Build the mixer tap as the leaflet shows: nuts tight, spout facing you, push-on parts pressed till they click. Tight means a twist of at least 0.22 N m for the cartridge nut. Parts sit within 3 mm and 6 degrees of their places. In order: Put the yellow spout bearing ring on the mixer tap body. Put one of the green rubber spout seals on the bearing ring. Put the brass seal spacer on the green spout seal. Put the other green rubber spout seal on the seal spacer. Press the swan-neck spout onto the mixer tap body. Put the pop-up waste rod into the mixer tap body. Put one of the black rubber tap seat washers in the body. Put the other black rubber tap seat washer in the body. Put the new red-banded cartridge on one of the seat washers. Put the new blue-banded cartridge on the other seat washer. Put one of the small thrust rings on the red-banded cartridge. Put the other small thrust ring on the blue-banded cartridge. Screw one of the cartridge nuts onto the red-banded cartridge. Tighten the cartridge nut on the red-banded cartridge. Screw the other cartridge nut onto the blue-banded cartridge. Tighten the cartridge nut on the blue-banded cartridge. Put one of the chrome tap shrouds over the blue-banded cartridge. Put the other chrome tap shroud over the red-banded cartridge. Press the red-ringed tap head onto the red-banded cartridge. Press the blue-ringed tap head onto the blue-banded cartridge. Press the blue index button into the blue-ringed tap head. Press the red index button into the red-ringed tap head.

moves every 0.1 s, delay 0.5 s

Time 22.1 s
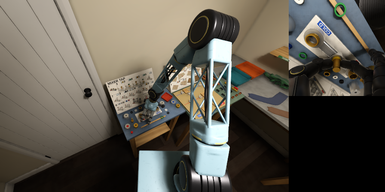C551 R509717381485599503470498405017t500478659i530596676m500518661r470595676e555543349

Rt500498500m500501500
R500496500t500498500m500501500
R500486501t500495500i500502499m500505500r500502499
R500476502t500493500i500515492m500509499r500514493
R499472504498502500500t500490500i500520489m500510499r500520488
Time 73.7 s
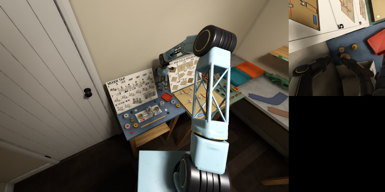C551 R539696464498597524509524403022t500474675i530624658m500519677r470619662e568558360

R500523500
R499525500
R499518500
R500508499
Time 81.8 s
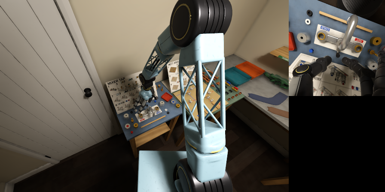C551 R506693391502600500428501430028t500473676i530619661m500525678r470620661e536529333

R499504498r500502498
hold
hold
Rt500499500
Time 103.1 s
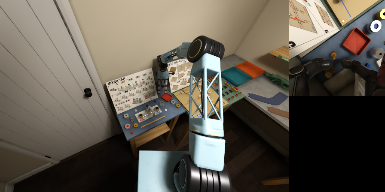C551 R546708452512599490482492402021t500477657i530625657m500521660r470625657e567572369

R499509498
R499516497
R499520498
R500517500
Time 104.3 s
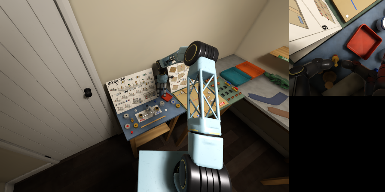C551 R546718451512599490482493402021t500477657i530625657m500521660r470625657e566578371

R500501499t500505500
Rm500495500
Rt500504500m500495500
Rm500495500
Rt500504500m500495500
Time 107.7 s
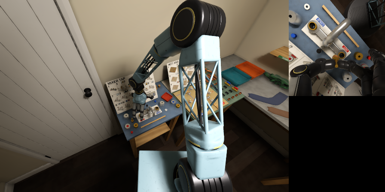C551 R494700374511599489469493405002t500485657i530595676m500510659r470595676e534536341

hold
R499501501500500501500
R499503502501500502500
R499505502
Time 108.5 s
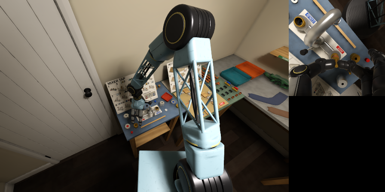C551 R492706371510599489469493405002t500485657i530595676m500510659r470595676e533538343

hold
hold
R500502500
R500504500
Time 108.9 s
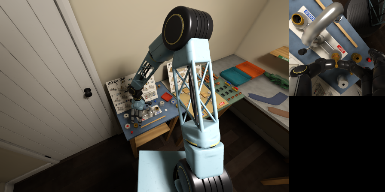C551 R492708372509599490469493405002t500485657i530595676m500510659r470595676e532540344

R500504500
hold
hold
hold
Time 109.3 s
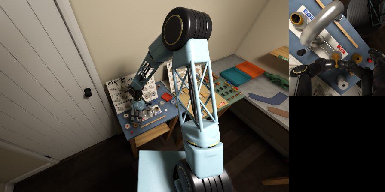C551 R492709372509599490469493405002t500485657i530595676m500510659r470595676e532540345

R500499500t500505498m500492496
R500498500t500499500m500499500
Rm500501500
hold
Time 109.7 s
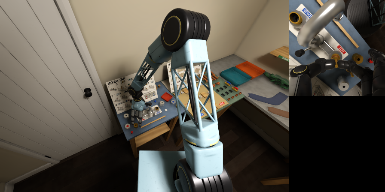C551 R492710372509599490469493405002t500485657i530595676m500510659r470595676e531541345

R500499500t500500499m500500499
R500496500t500499499m500500499
R499486500t500495499i500502499m500505499r500502499
R497476499500499500500t500491500i500515492m500511500r500515492
R489474493500497502500i500517491m500509500r500520489
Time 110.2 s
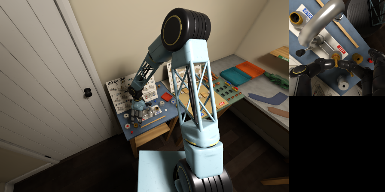C551 R492709372509599490469493405005t500483658i530595676m500512660r470595676e531540345

R479480488501496504500t500497501i500516490m500505501r500519488
R467495482501493506500i500515489r500514490
R460509480502491508500i500512490r500510492
R469521484501493507500t500501500i500509493r500507494
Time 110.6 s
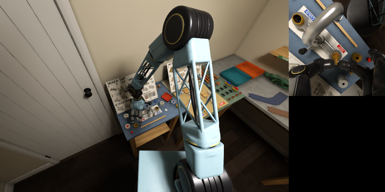C551 R491704371509599490469493405014t500479657i530599674m500517659r470599674e533537342

R483523491501496504500
R494515496500499502500r500502498
hold
R501500500500500501500
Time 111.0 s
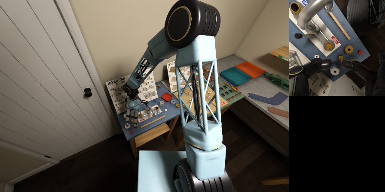C551 R479701365502600492479493402023t500476658i530620661m500522660r470620660e531535339

hold
R500502500e497500499
R500508499
R501515498
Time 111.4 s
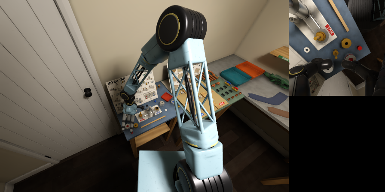C551 R474707363499600493482493402022t500476658i530624657m500522660r470624657e528538342

R501519498
R501518498
R500514499
R500511500
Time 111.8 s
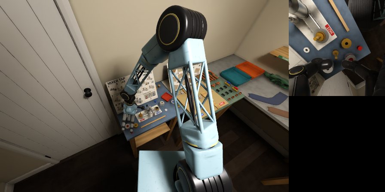C551 R474709363499600493483493402022t500476658i530624657m500522660r470624657e526539342

hold
R500502500
hold
hold
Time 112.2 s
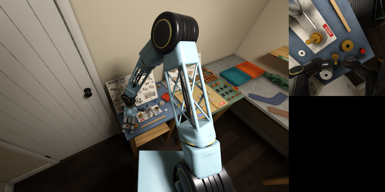C551 R475717362499600493483493402022t500476658i530624657m500522660r470624657e523543346

Rt500502500m500498500
R501500500t500505500m500495500
Rm500495500
Rt500504500m500495500
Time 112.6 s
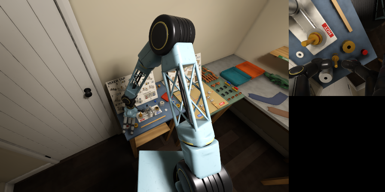C551 R475718362499600493483493402022t500476658i530624657m500522660r470624657e522544346

Rt500503500m500495500
Rt500503500m500495500
Rt500504500m500495500
Rt500504500m500495500
Rt500499500m500499500
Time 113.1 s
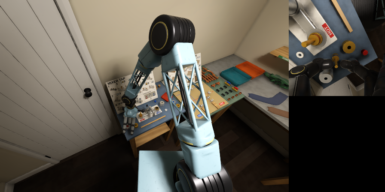C551 R475718362499600493483493402014t500480658i530624657m500517660r470624657e522544346

Rt500502498i500498502m500494496r500498502
Rt500507495i500493506m500488492r500496504
R501498500t500510494m500484490r500492506
R503488500500499500500i500492506m500486491r500492506
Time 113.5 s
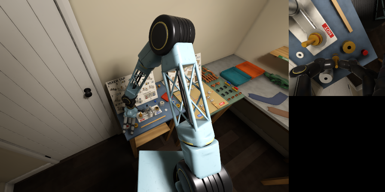C551 R475718362499600493483493402005t500483658i530624657m500512660r470624657e522544346

R507476500500498500500t500510495i500492506m500485492r500492506
R517463502500494500500i500492506r500492505
R527455506500491500500i500492505r500492505
R533453512500489500500i500492505m500485491r500492505
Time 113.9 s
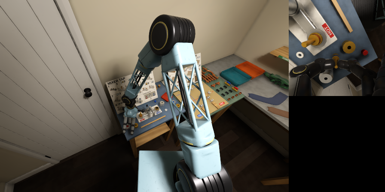C551 R475718362499600493483493402002t500484657i530620661m500510659r470622659e522544346

R536456516500489500500i500493504r500493504e545476478
R538460522499489500500i500492504r500493504e539480478
R541463527499489500500r500493504
R544470531499488500500i500494503
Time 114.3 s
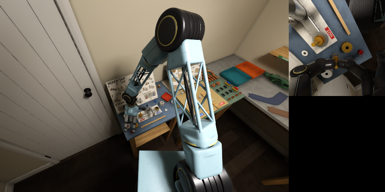C551 R480706363499600493488493401001t500485657i530611668m500510659r470611667e534535340

R546479534500488500500i500494502r500494503
R547495534500487499500
R547510531500488499500
R544527525499489500500
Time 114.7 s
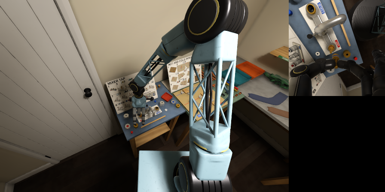C551 R494689370500600494504494400001t500485657i530601673m500510659r470602672e551526331

R538537519500491500500
R526541512500494499500
R514538505501496499500
R506530501
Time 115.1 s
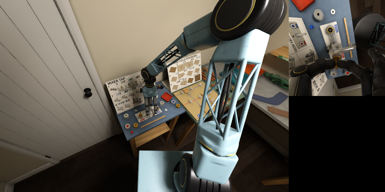C551 R513682383501600493522493403001t500485657i530594676m500510659r470596675e565528332

R502521499
R500510498
R499503499
hold
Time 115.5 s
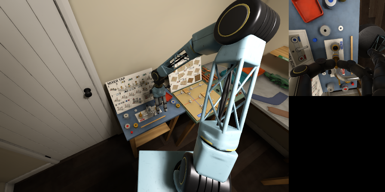C551 R527697390502600492533492406001t500485657i530594676m500510659r470596675e571538342

hold
R501503500500500501500
R502506499
R502507498
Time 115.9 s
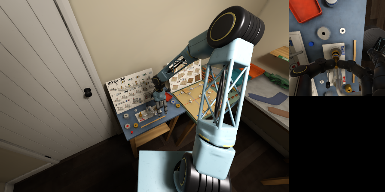C551 R528705390502600493534493406001t500485657i530594676m500510659r470596675e570541345

R500507499
R500506499
R501506500
hold
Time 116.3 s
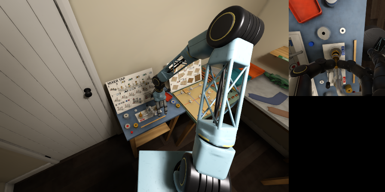C551 R528706390502600493534493406001t500485657i530594676m500510659r470596675e571541346

hold
hold
R500502500
R500505500
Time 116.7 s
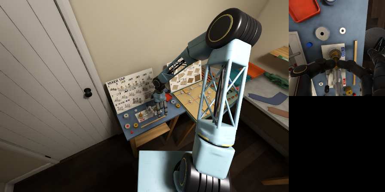C551 R528708390501600493534493406001t500485657i530594676m500510659r470596675e571543347

hold
hold
R500501500
hold
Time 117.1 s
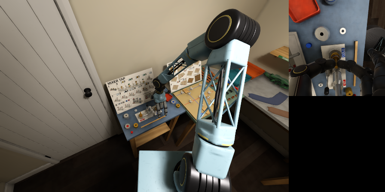C551 R528709390501600493534493406001t500485657i530594676m500510659r470596675e570543348

Rt500507496m500488494r500499501
R500501499t500502499m500496498r500499500
R500500499t500499500m500499500r500500499
Rm500501500r500501500
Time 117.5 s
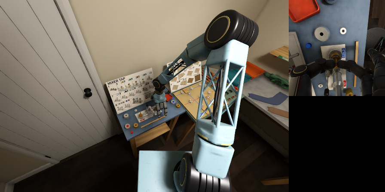C551 R528710390501600494534493406001t500485657i530594676m500510659r470596675e570544348

R500499499t500499500r500501500
Rt500499500m500501500
R500496500t500497500i500504498m500503500r500503498
R501485500t500493501i500512494m500509500r500512494
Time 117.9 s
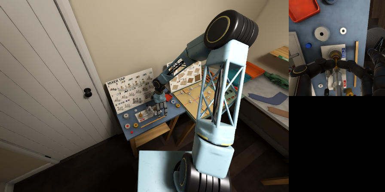C551 R528710390502600493534493406002t500484657i530594676m500510659r470594676e570544348

R503473501500502500500t500489501i500516492m500512500r500520489e504483483
R509473501500509500500t500489501i500519488m500512500r500519488e505482481
R516483502500519500500t500493500i500514491r500515489e506487485
R526500503499530500500t500498500i500511492r500509492e506496494
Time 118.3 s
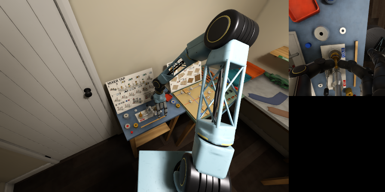C551 R528709390502600493534493406006t500482657i530594676m500512660r470596675e570543348

R534514504499539500500i500507495r500506495
R535529504500544500500i500506495
R532538504500543500500
R523538503500532499500
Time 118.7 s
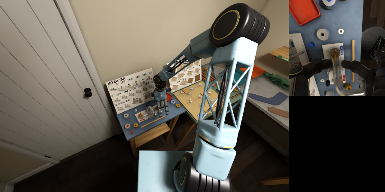C551 R531700390501600494526493404029t500472658i530613665m500524660r470616664e572537341

R514532501500520499500
R505519499500509499500r500501500
hold
R500500500501500500500
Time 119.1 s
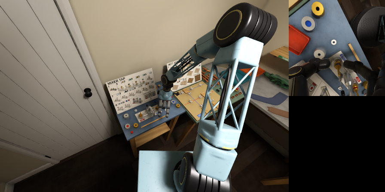C551 R545710392497600493463493407032t500471658i530624658m500527660r470624657e574541345

hold
R500500500
R500501500
R501510498
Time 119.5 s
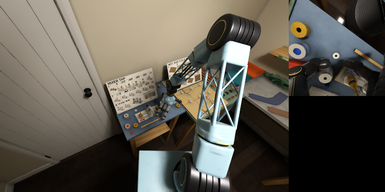C551 R549719392496600493446492416032t500471658i530624657m500527660r470625656e573546350

R502518496
R502519497
R501513499
R500506499
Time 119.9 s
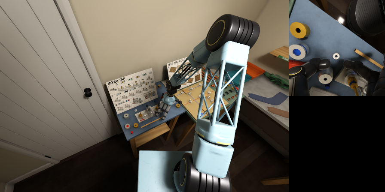C551 R549719392496600494446493416032t500471658i530624657m500527660r470624658e573546350

hold
hold
R500501500
hold
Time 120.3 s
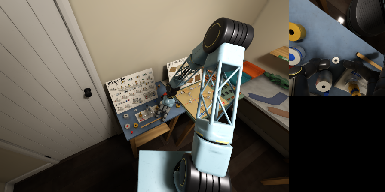C551 R549725391496600494446493416032t500471658i530624657m500527660r470624658e572551354

hold
Rt500503500m500497500
R500501499t500504500m500495500
Rt500504500
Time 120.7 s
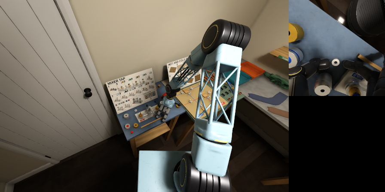C551 R549726391496600494446493416031t500472658i530624657m500527660r470624658e572551354

Rt500503500m500496500
R500501500t500503500m500496500
Rm500496500
Rt500503500m500496500
Rt500503500m500496500
Rt500503500m500496500
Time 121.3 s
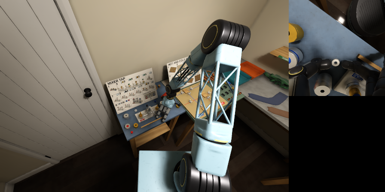C551 R549726391496600494446493416023t500475658i530624657m500522660r470624658e572551354

Rt500504500m500496500
Rt500502499i500498502m500496498r500499500
R500499500i500495504r500498502
R501489500499501500500i500494505r500498502
